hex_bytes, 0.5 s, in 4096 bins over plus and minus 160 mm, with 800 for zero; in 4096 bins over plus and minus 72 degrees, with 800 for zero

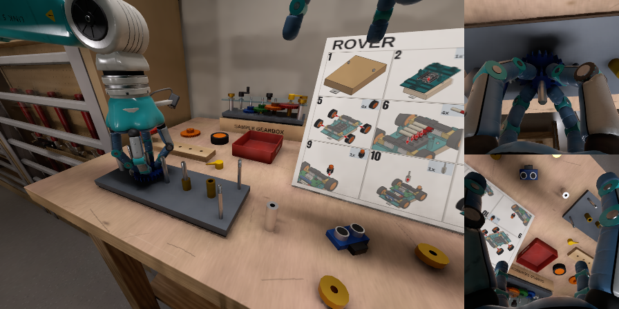R 120 -38 161, 0 100 0, -85 0 53, 126, tips 0 -73 123, 72 0 123, 0 72 123, -72 0 123. L -160 162 274, 0 100 0, 96 1 29, 19, tips 0 15 122, 16 0 119, 0 -17 122, -16 0 119. Base. Head 32 27. Camera 208, 0 45 89, 100 0 0

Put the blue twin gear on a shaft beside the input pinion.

8008008008008008000008008008008008008008008008008008008007FB80181D800800800F7D800800800800800800800800800800800800800800800800800
